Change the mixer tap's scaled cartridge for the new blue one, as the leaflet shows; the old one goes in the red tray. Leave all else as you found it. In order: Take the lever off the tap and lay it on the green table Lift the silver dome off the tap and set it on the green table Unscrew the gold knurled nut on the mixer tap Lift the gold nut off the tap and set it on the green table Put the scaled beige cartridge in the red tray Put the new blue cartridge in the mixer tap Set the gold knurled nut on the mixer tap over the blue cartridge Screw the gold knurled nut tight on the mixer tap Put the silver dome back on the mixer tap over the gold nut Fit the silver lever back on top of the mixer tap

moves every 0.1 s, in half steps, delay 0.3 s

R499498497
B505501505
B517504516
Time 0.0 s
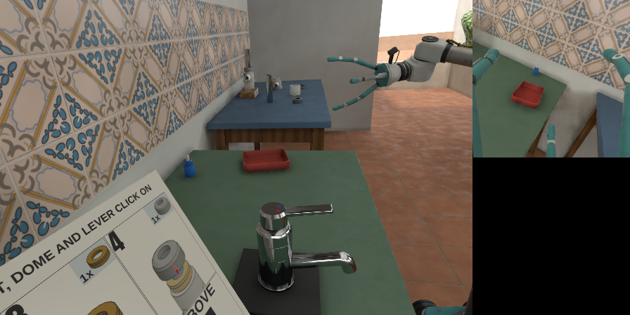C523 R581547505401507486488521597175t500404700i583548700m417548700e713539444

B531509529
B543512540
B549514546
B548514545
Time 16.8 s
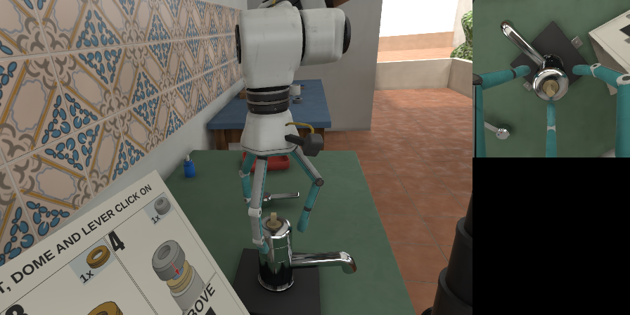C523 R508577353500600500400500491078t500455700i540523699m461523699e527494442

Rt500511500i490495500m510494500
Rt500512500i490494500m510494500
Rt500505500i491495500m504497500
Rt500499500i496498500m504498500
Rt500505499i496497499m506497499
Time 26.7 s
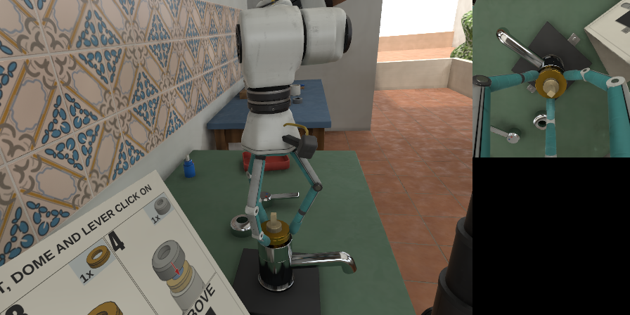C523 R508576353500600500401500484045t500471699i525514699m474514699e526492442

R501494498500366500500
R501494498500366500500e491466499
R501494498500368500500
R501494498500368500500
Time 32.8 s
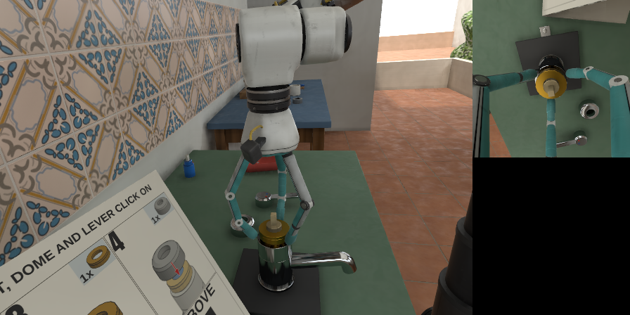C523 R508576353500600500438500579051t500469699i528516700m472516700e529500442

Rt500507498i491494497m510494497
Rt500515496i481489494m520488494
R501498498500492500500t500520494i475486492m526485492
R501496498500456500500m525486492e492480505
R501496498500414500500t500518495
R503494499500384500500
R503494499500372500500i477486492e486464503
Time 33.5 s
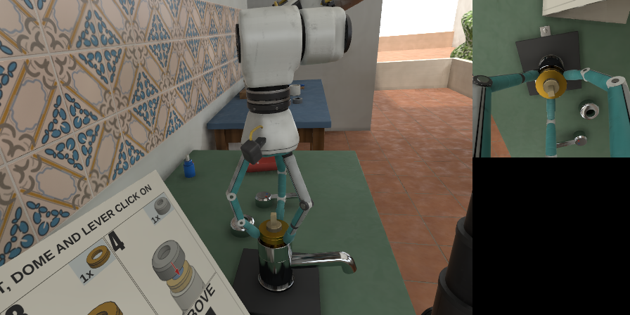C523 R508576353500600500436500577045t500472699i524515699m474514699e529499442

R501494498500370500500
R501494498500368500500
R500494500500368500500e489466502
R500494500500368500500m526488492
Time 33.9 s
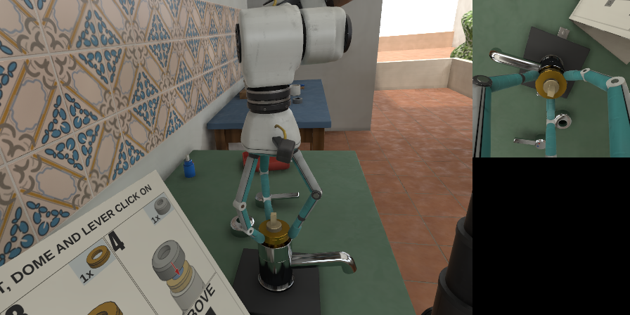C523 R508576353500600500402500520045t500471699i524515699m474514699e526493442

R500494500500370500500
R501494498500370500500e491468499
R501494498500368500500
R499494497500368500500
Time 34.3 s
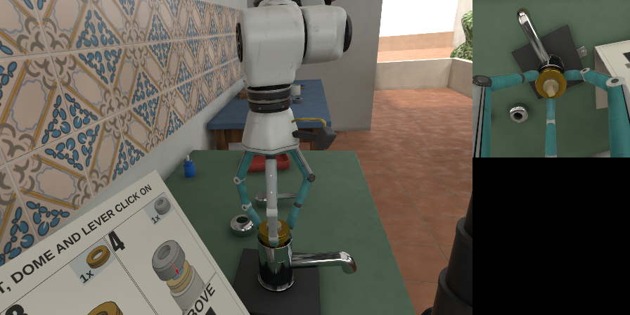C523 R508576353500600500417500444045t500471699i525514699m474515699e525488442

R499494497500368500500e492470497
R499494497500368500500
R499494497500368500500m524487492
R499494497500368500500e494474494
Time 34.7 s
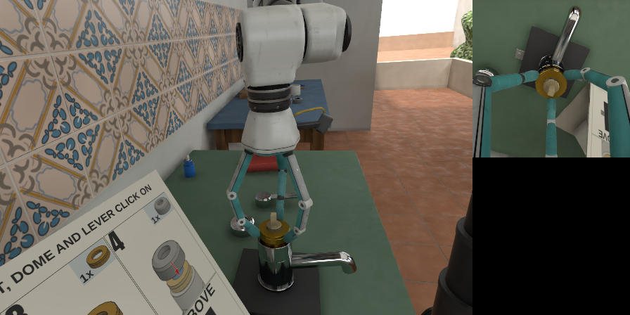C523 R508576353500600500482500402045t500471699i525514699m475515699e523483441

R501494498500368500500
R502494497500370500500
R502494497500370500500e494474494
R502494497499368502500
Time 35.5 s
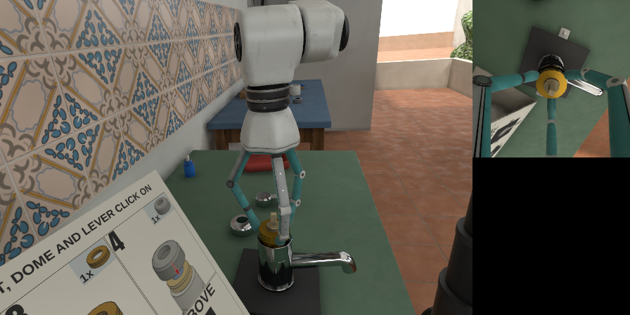C523 R508576353500600500599500483045t500472699i525515699m475515699e522475439

R502494497500368500500i475487492m523485492
R502494497500376500500e498478496
R502494497500412500500
Ri476486492m525487492
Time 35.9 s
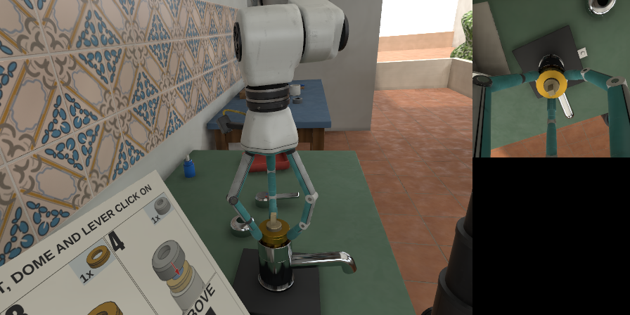C523 R508576353501600500581500559045t500472699i525515699m475515699e521471438

hold
R503496499
hold
Rt500513497i482489495m519490495
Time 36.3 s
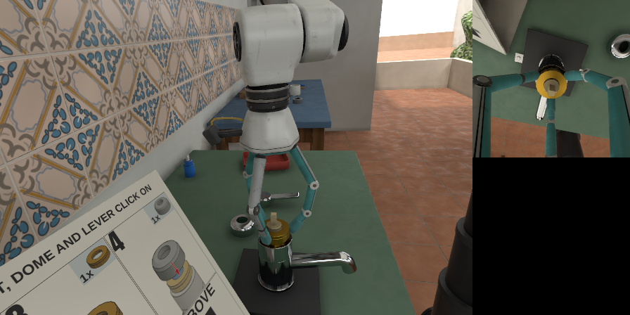C523 R508576353501600500545499589045t500472699i524516699m474515699e521469437

Rt500504499i494496499m507496499
R504496498499506502500t500499500i500501500m499500500
R503496499499526502500t500499500i501501500m499500500
R503496499500552500500t500498500i501501500m499501500
R503498499500584500500t500498500i501501500m498501500
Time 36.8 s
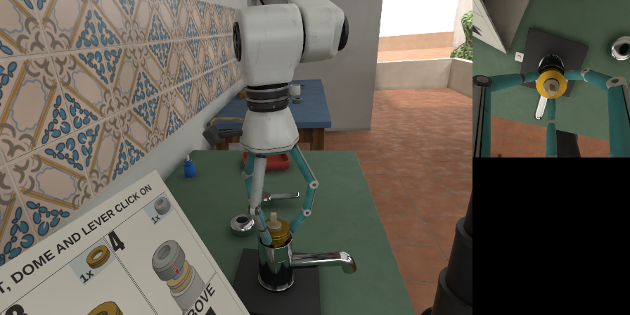C523 R508576353500600500545500589048t500471699i526516700m473516700e521469437

R503500499500612500500t500495500i504502500m496502500
R503500499500628500500i505502500e503518507
R503498499500634500500t500496501
R501498498500636500500
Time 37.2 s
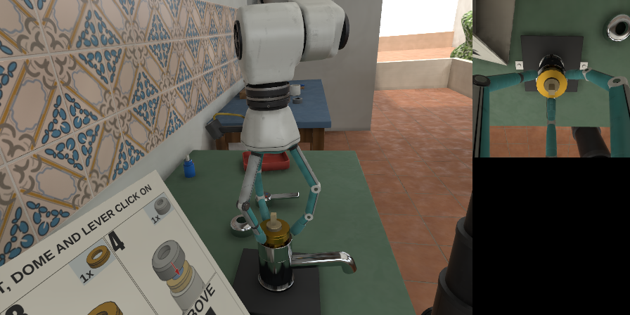C523 R508575353500600500579500562054t500467699i528518700m470517700e521472438

R501500498500636500500
R501500498500636500500e504522505
R504498498501636498500
R504498498500636500500
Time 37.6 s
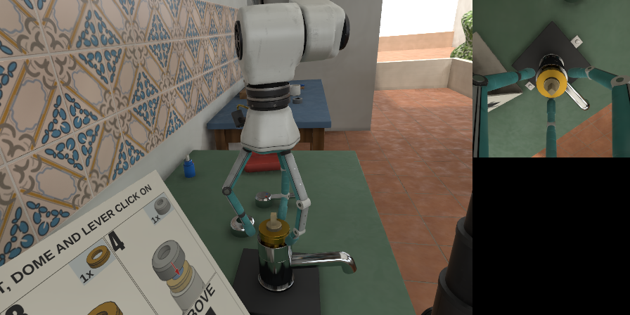C523 R508575353500600499599500485060t500463700i532519700m468518700e522475440

R504498498500636500500e504522505
R503500499500636500500
R501498498500636500500
R501498498500636500500
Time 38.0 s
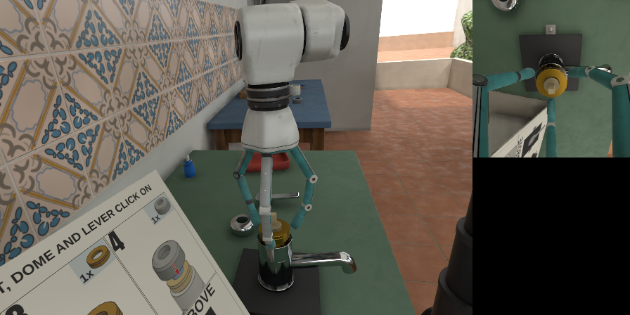C523 R508576353500600500556500417061t500463700i532519700m468518700e522479441

R501498498500636500500e507524504
R503498499500636500500
R503500499500636500500
R503500499500636500500
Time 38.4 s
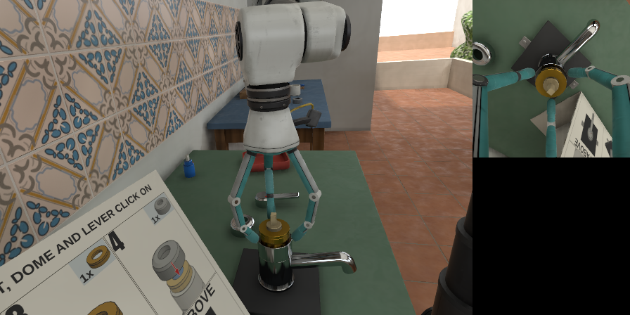C523 R508576353500600500478499402061t500463700i532519700m468518700e524484441

R503500499500636500500e508528503
R501498498500636500500
R501498498500636500500
R504498498500636500500
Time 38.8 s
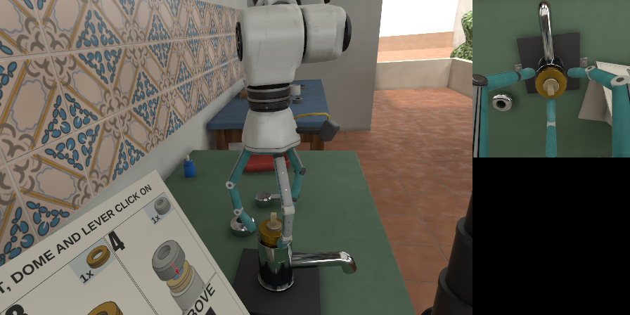C523 R508576353500600500414500450061t500463700i532519700m468518700e525489442

R504498498500636500500e512532500
R502498497500634500500
R502500497500628500500
R503500499500590500500
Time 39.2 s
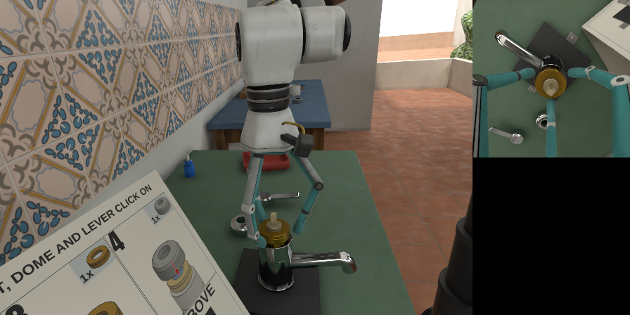C523 R508576353500600500404500529061t500463700i532519700m468518700e527495442

hold
R503498499502516501500
hold
hold
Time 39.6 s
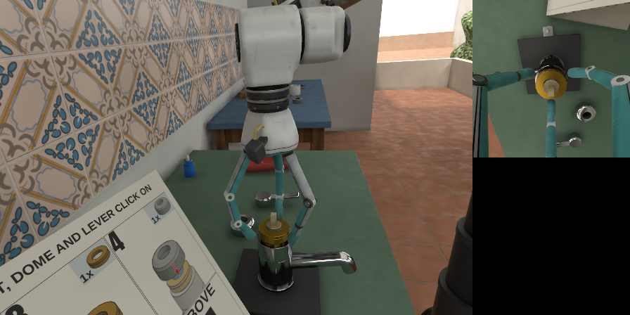C523 R508576353500600500436500577061t500463700i532519700m468518700e529499442

hold
Rt500503500i498498500m503499500
Rt500509500i493495500m508496500
Rt500502499i498498499m503498499
Rt500509498i489494498m511494498
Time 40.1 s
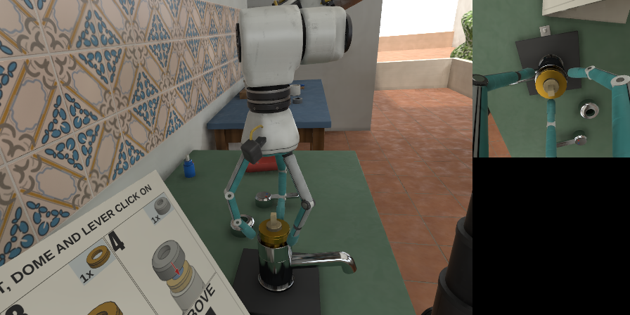C523 R508576353500600500438500578059t500464700i531518700m469518700e529499442

Rt500515496i482490495m519489494
Rt500520495i476486493m525485492
R501496498500492500500
R501496498500456500500i477487493e493482503
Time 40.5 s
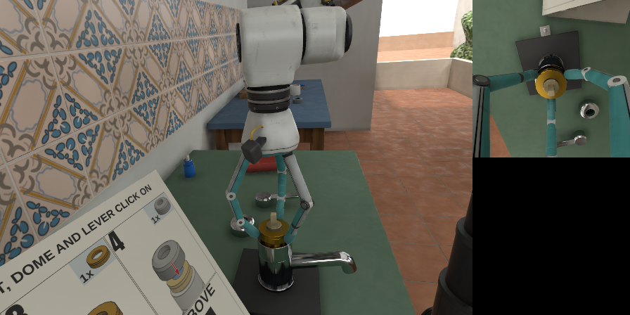C523 R508576353500600500438500578046t500470699i525514699m474515699e529499442

R501496498500414500500
R501494498500384500500i478487493
R503494499500372500500e486464503
R503494499500370500500
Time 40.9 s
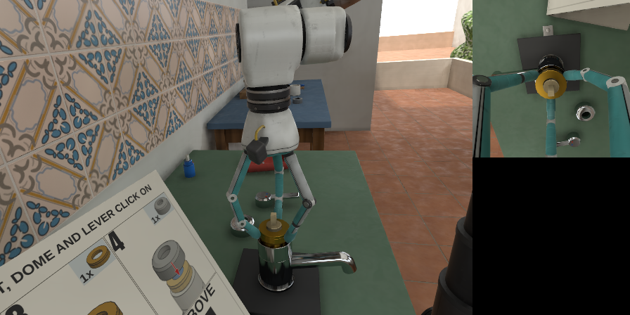C523 R508576353500600500422500562045t500471699i524514699m474514699e528497442

R501494498500368500500
R501494498500368500500i479486493m525487492e489464502
R501494498500368500500
R501494498500370500500
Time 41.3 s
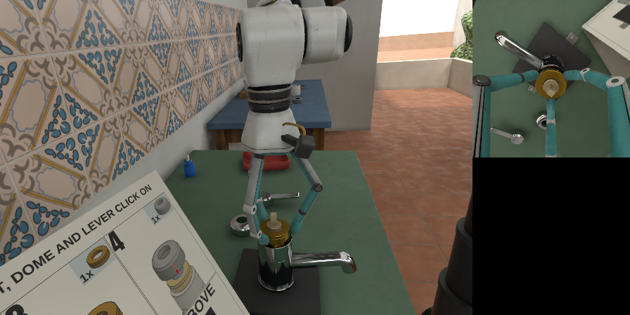C523 R508576353500600500401500490045t500471699i524515699m474514699e526492442

R501494498500370500500
R501494498500368500500e491468499
R501494498500368500500
R501494498500368500500
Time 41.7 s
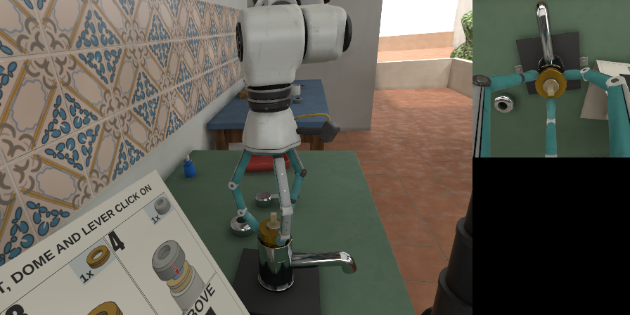C523 R508576353500600500437500422045t500471699i525514699m475514699e524487442

R501494498500368500500
R501494498500368500500e493470496
R501494498500368500500
R501494498502368501500
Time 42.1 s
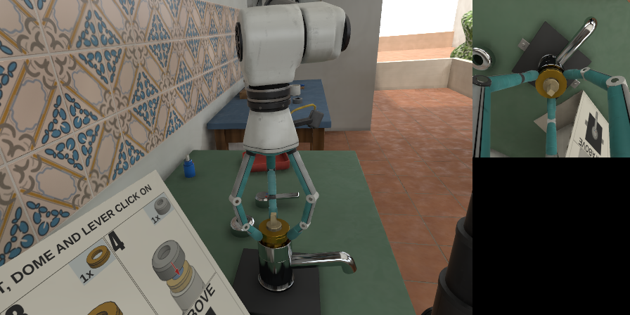C523 R508576353500600500512500401045t500471699i525514699m475515699e523482441

R502494497500370500500i476487492
R501494498499368502500e494472494
R501494498499368502500
R502494497499368502500
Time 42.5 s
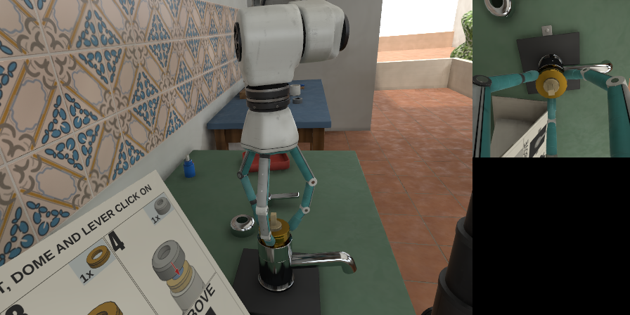C523 R508576353501600500579500439045t500471699i525514699m475515699e522478440

R502494497500368500500
R502494497500368500500
R502494497500368500500e497478493
R502494497500370500500
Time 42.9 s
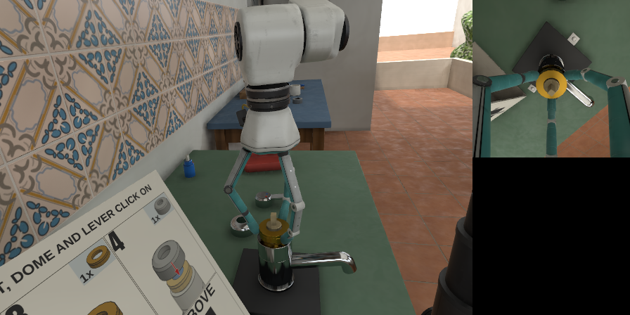C523 R508576353500600500599500514045t500472699i525515699m475515699e521474439

R502494497500376500500
R501494498499412502500
R503494499499454502500
Rt500517496i478485492
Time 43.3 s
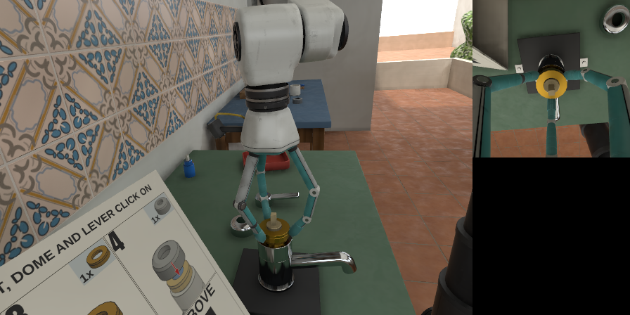C523 R508576353501600500561499579045t500472698i525515699m475515699e521470437

hold
hold
R501496498500502500500t500513497i483489494m519490494
R502496497500508500500t500504499i494496498m507497498
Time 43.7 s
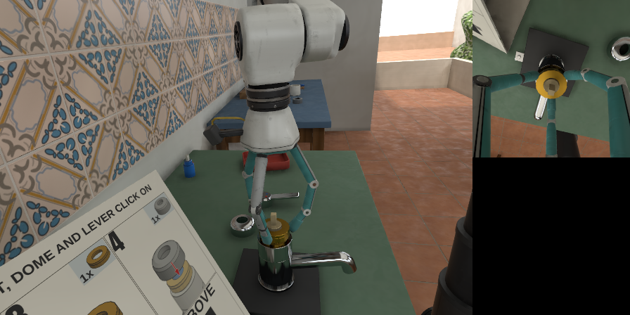C523 R508576353500600500544500590045t500472699i525515699m475515699e521470438

R502496497500526500500t500499500i501500500m499500500
R501496498500550500500t500499500i501501500m499500500e500504500
R503496499500584500500t500498500i501501500m498499500
R503496499500612500500t500497500i501501500m498500500
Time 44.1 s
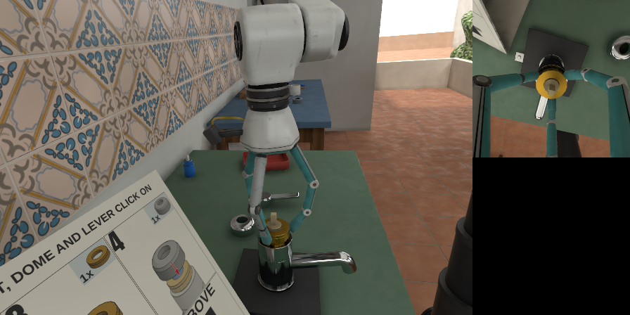C523 R508576353500600500548500587048t500471699i526515699m474517699e521470438

R503498499500628500500t500495500i504503500m496502500e502514508
R503500499501634498500t500495501m496502500
R504500498501636498500
R504500498500636500500
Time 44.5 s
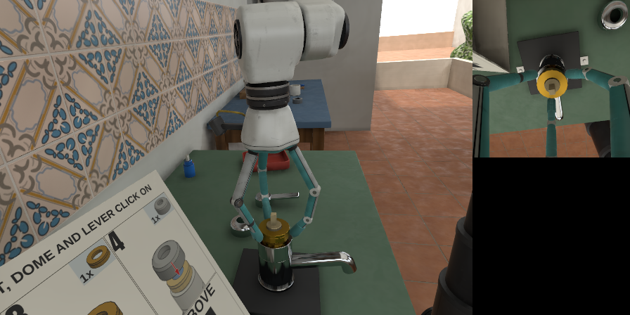C523 R508575353500600499589500545054t500467699i529517699m471517700e521472439

R503498499502636501500i501500500
R503498499502636501500e505518508
R503498499500636500500
R502498497500636500500
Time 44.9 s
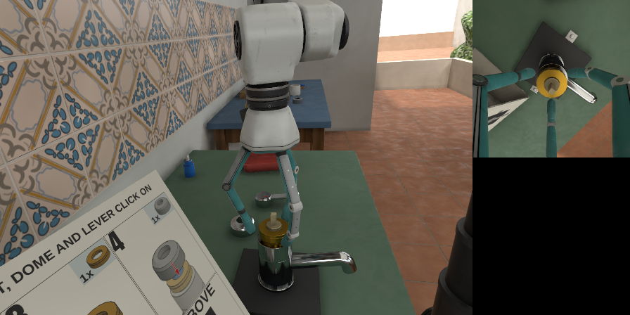C523 R508575353500600500594500466060t500463700i531519699m468519700e522476440

R503500499500636500500
R503500499500636500500e506524506
R501498498500636500500
R501498498500636500500
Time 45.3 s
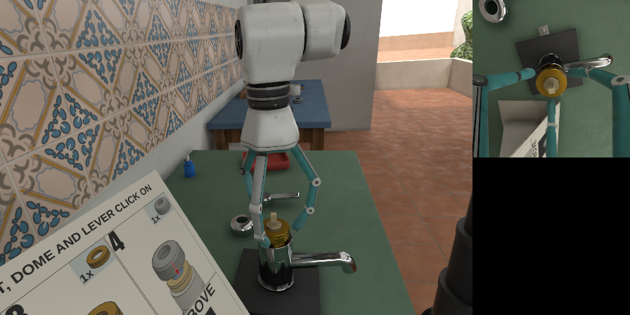C523 R508575353500600500539500408061t500463700i532518699m468519700e523480441

R501498498500636500500
R503500499500636500500e507526504
R501498498500636500500
R504498498500636500500
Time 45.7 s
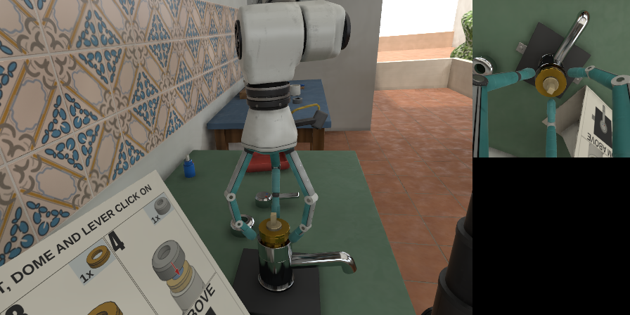C523 R508575353500600500459500409061t500463700i532518699m468519700e524485442

R504498498500636500500
R503498499500636500500e511530502
R501498498500636500500
R501498498500636500500
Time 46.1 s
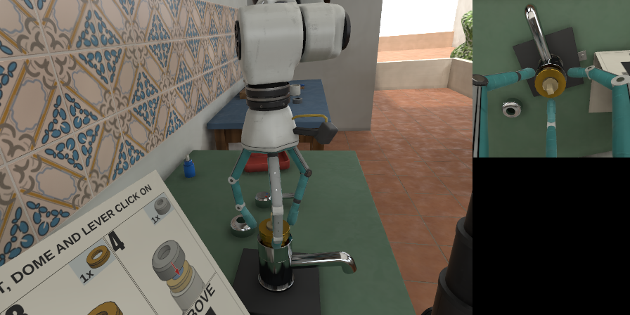C523 R508575353500600500405500468061t500463700i532518699m468519700e525490442

R504500498500636500500e512532500
R504498498502628501500
R504498498502590501500
hold
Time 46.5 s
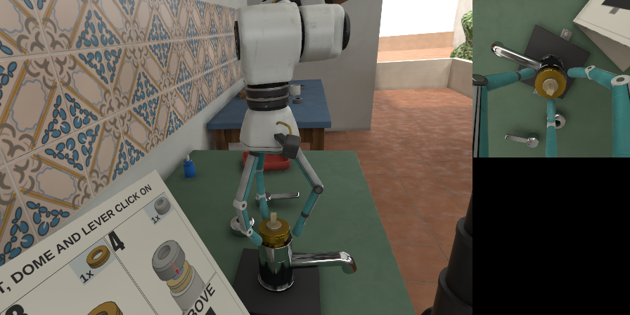C523 R508575353500600500412500548061t500463700i532518699m468519700e527495442

R503498499500516500500
hold
hold
Rt500503500i498499500m502498500
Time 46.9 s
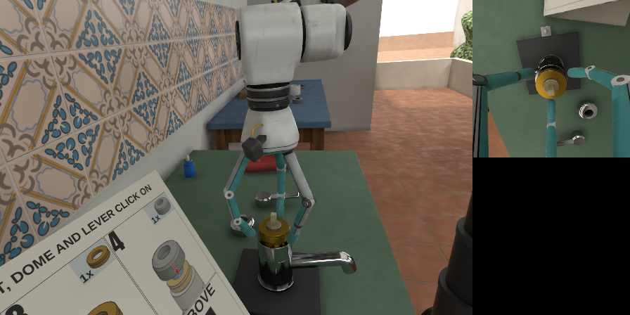C523 R508575353500600500437500578061t500463700i532518699m468519700e528498442

Rt500509500i493496500m507496500
R501498498t500502500i499499500m502499500
Rt500507498i492495498m509495498
Rt500513496i484491495m517490495
Rt500521495i475486493m525485492
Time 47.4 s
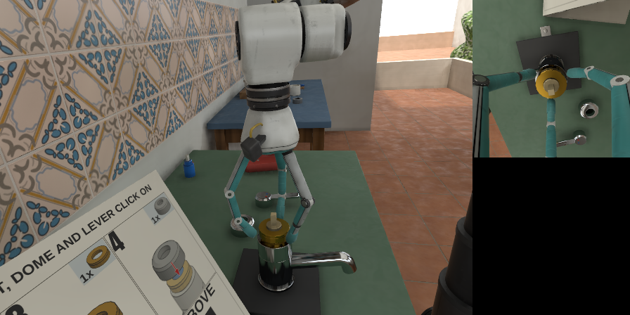C523 R508575353500600500438500578050t500469700i528516699m472516700e528498442

R501498498500492500500i477487493
R501498498500456500500t500519495m524486492
R501496498500414500500m525486492e491474503
R503496499499384502500i479486493
